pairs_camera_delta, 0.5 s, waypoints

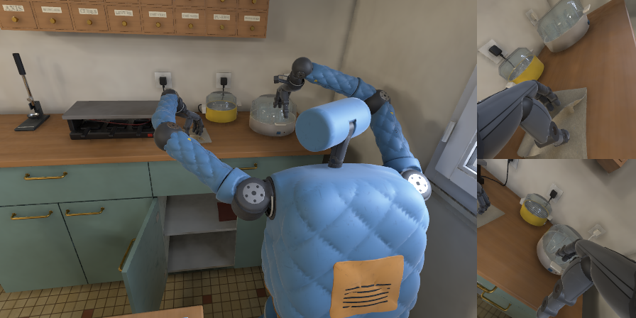R 180 -205 1136, -5 86 51, -16 -51 84, 96, tips 17 -13 122, 29 106 124, 6 107 125, -18 107 121. L -208 -114 1259, -5 86 51, -60 39 -70, 50, tips 17 -13 124, 27 -80 125, 6 -80 124, -16 -80 121. Camera 1462, 5 -86 -51

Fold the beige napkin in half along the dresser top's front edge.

R: position x=+0 y=+0 z=+0 rotation rx=+0.0 ry=+0.0 rz=+0.1 | L: position x=+0 y=+2 z=+1 grip=-3 thumb thumb_x=+0 thumb_y=-3 thumb_z=+0 index index_x=+0 index_y=+3 index_z=+0 middle middle_x=+0 middle_y=+3 middle_z=+0 ring ring_x=+0 ring_y=+3 ring_z=-1
